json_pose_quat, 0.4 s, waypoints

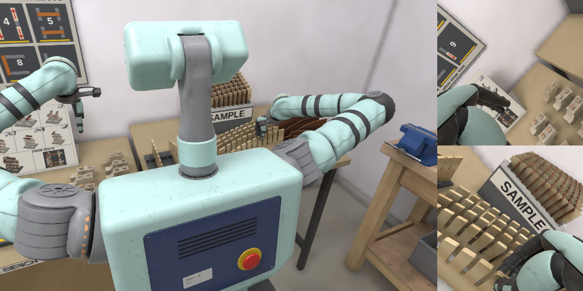R 490 -428 120, 5 -1 -100, 100 -3 5, 1, tips 12 31 104, 18 45 105, 3 45 105. L 536 202 263, 0 0 -100, -100 0 0, 81, tips 13 10 103, 18 -89 104, 3 -89 105. Base. Camera -317 132 658, 77 -36 -52, -40 -92 4
{"right": {"position": [0.490, -0.428, 0.120], "rotation": [0.021, 0.717, 0.696, 0.011], "gripper": 0.001, "thumb": [0.012, 0.031, 0.104], "index": [0.018, 0.045, 0.105], "middle": [0.003, 0.045, 0.105]}, "left": {"position": [0.536, 0.202, 0.263], "rotation": [0.001, 0.707, -0.707, -0.001], "gripper": 0.081, "thumb": [0.013, 0.010, 0.103], "index": [0.018, -0.089, 0.104], "middle": [0.003, -0.089, 0.105]}, "base": [0.000, 0.000, 0.000]}

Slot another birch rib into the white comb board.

{"right": {"position": [0.490, -0.429, 0.115], "gripper": 0.000, "thumb": [0.013, 0.040, 0.102], "index": [0.018, 0.040, 0.103], "middle": [0.003, 0.041, 0.104]}, "left": {"position": [0.537, 0.202, 0.263], "rotation": [0.001, 0.707, -0.707, 0.000]}}
